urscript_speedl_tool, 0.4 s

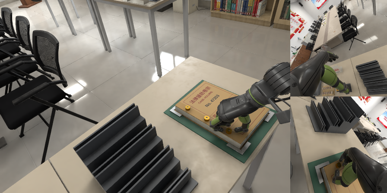R 177 538 391, 0 100 0, -99 0 16, 17, tips 17 24 107, 17 70 108, 6 43 74, -10 41 66, -21 39 59. L -151 27 219, 0 100 0, 84 0 -54, 96, tips 15 12 123, 21 -106 124, 4 -106 125, -13 -107 122, -28 -104 102. Camera 567, -11 66 74, 99 16 0

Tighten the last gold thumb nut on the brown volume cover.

speedl(in_tool([0.001, 0.005, 0.001, 0.00, 0.00, 0.00]), a=5) # right
rq_move(228) # right
set_thumb([0.003, 0.014, -0.001]) # right
set_index([0.003, -0.012, 0.000]) # right
set_middle([0.000, 0.000, 0.000]) # right
set_ring([0.000, 0.000, 0.000]) # right
set_little([0.000, 0.000, 0.000]) # right
speedl(in_tool([0.000, 0.000, 0.000, 0.00, 0.00, 0.00]), a=5) # left
rq_move(0) # left
set_thumb([0.000, 0.000, 0.000]) # left
set_index([0.000, 0.000, 0.000]) # left
set_middle([0.000, 0.000, 0.000]) # left
set_ring([0.000, 0.000, 0.000]) # left
set_little([0.000, 0.000, 0.000]) # left
